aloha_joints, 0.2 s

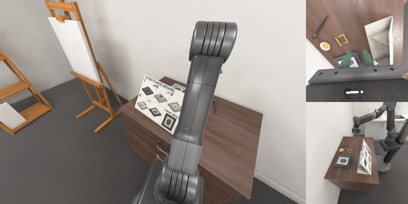R joints -5 38 63 4 76 128, 644 -1 301, 5 8 -100, -82 57 0, 34. Torso joints 545. Base. Head 22 42. Camera -90 32 743, 69 28 -67, 38 -93 0
[-0.082, 0.660, 1.100, 0.074, 1.322, 2.240, 0.31, 0.545, 0.000, 0.000, 0.000, 0.386, 0.734]

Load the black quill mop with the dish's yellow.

[-0.049, 0.679, 1.093, 0.086, 1.277, 2.337, 0.31, 0.545, 0.000, 0.000, 0.000, 0.386, 0.734]
